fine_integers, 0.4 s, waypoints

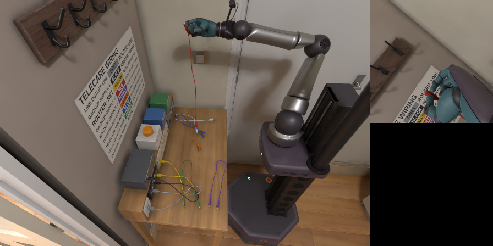R 536 -189 1481, 83 56 2, 56 -83 0, 1, tips 18 34 107, 19 56 108, 7 45 63, -10 43 55, -22 42 51. Base. Camera 394 685 1845, 14 -67 -73, -99 -13 -6
53582,-18855,148065,-18638,-5714,-18918,137,1785,3410,10745,1860,5564,10792,657,4531,6274,-998,4332,5533,-2196,4197,5078,0,0,0

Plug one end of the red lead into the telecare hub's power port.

53584,-18852,148069,-18640,-5715,-18916,37,1847,4095,10435,1967,5006,10472,658,4530,6284,-1009,4356,5494,-2158,4195,5085,-5,-4,-2
